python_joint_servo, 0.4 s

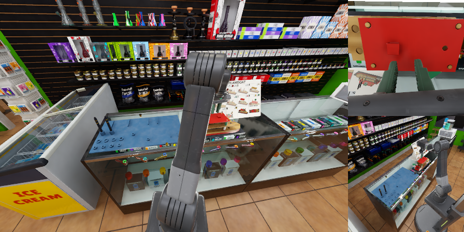R joints 16 34 65 -1 80 -35, 568 -219 157, 0 -1 -100, -32 95 -1, 27. Torso joints 480. Head 4 36. Camera -81 5 579, 81 6 -59, 7 -100 0
arm.servo_j([0.283, 0.592, 1.140, -0.013, 1.402, -0.605])
arm.gripper.move(0.027)
torso.move(0.480)
head.move(0.069, 0.628)

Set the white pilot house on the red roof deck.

arm.servo_j([0.158, 0.635, 1.079, -0.007, 1.424, -0.749])
arm.gripper.move(0.058)
head.move(0.071, 0.628)
